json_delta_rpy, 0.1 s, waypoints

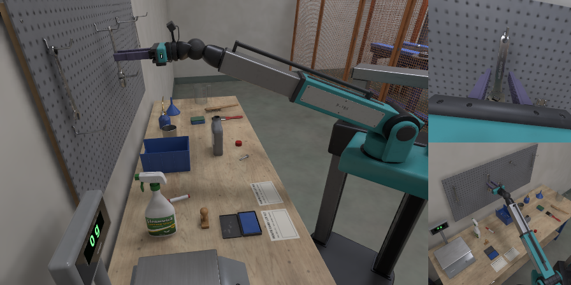R 622 -813 1488, 70 -71 -3, -71 -70 0, 45. Camera 1138 38 1659, -67 -56 -49, -63 78 -3

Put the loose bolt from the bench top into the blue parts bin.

{"arm": {"position": {"x": 0.2, "y": 0.2, "z": -0.6}, "rotation": {"roll": 0.7, "pitch": 0.3, "yaw": 0.0}}}
